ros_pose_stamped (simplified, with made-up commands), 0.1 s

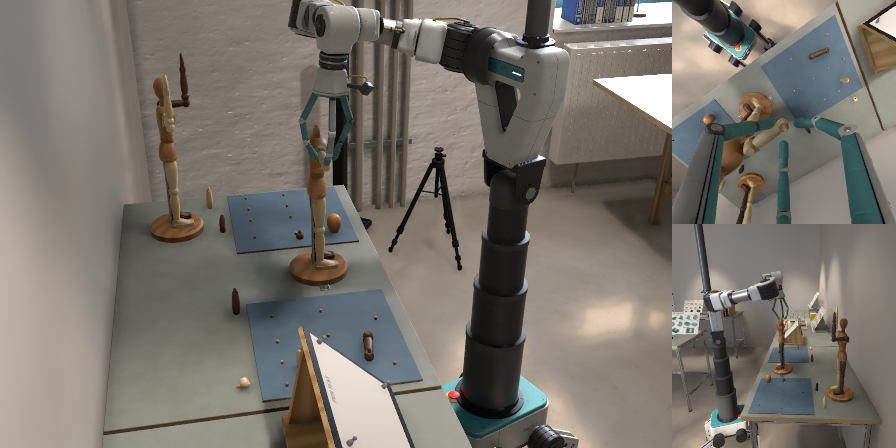R 479 -107 363, 10 0 -99, 99 12 10, 34, tips 0 -23 200, 20 12 200, -20 11 200. Base. Camera 1297 1287 1050, -46 -76 -47, -85 52 0
pose: {position: {x: 0.4788, y: -0.1068, z: 0.3625}, orientation: {x: 0.661, y: 0.748, z: 0.035, w: 0.036}}
gripper: {position: 0.0343}
thumb: {thumb_x: 0.0000, thumb_y: -0.0234, thumb_z: 0.1996}
index: {index_x: 0.0205, index_y: 0.0120, index_z: 0.1997}
middle: {middle_x: -0.0205, middle_y: 0.0114, middle_z: 0.1997}
base: {forward: 0.0000, left: 0.0000, turn_left: 0.000}

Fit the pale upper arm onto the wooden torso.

pose: {position: {x: 0.4736, y: -0.1216, z: 0.3913}, orientation: {x: 0.655, y: 0.755, z: 0.027, w: 0.027}}
gripper: {position: 0.0344}
thumb: {thumb_x: 0.0000, thumb_y: -0.0235, thumb_z: 0.1996}
index: {index_x: 0.0205, index_y: 0.0122, index_z: 0.1996}
middle: {middle_x: -0.0206, middle_y: 0.0114, middle_z: 0.1996}
base: {forward: 0.0000, left: -0.0002, turn_left: 0.000}
